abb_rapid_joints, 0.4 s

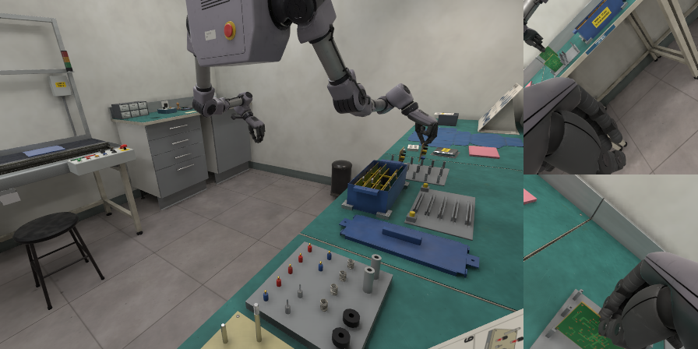R joints 30 9 55 -32 -79 85, 564 -473 123, 1 -6 -100, 9 -99 6, 0, tips 14 42 124, 21 53 124, 5 51 126, -12 41 57, -27 38 53. L joints 8 26 86 68 -96 -95, 408 324 72, 5 -9 -99, 10 99 -9, 8, tips 15 -35 124, 21 -58 125, 5 -58 125, -11 -40 66, -27 -38 59. Torso joints 584. Base. Camera -670 -659 427, 69 62 -36, 65 -76 -6
T_ROB_R: MoveAbsJ [29.8,9.3,55.1,-32.1,-79.3,84.9], vmax, fine, tool0;
T_ROB_R: g_MoveTo 0.0;
T_ROB_R: Set_thumb [14.5,41.9,123.6];
T_ROB_R: Set_index [20.9,52.8,124.4];
T_ROB_R: Set_middle [5.0,51.4,125.6];
T_ROB_R: Set_ring [-11.6,41.2,57.0];
T_ROB_R: Set_little [-27.4,38.5,52.5];
T_ROB_L: MoveAbsJ [8.1,26.1,85.5,68.2,-95.7,-95.1], vmax, fine, tool0;
T_ROB_L: g_MoveTo 7.9;
T_ROB_L: Set_thumb [15.0,-35.4,124.2];
T_ROB_L: Set_index [21.5,-58.5,125.0];
T_ROB_L: Set_middle [5.0,-58.3,125.4];
T_ROB_L: Set_ring [-11.3,-40.1,65.6];
T_ROB_L: Set_little [-27.1,-37.6,59.2];
Set_torso [583.9];
Set_base [0.0,0.0,0.0];

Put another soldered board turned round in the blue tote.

T_ROB_R: MoveAbsJ [29.5,10.2,64.6,-30.5,-86.6,79.3], vmax, fine, tool0;
T_ROB_R: g_MoveTo 0.5;
T_ROB_R: Set_thumb [19.9,75.0,105.4];
T_ROB_R: Set_index [20.0,37.0,116.8];
T_ROB_R: Set_middle [5.0,33.6,114.8];
T_ROB_R: Set_ring [-11.7,42.8,55.5];
T_ROB_R: Set_little [-27.5,40.1,51.0];
T_ROB_L: g_MoveTo 8.0;
T_ROB_L: Set_thumb [14.7,-35.9,124.2];
T_ROB_L: Set_index [21.3,-58.5,125.0];
T_ROB_L: Set_middle [5.0,-58.4,125.4];
T_ROB_L: Set_ring [-11.4,-40.1,65.7];
T_ROB_L: Set_little [-27.6,-37.5,58.8];
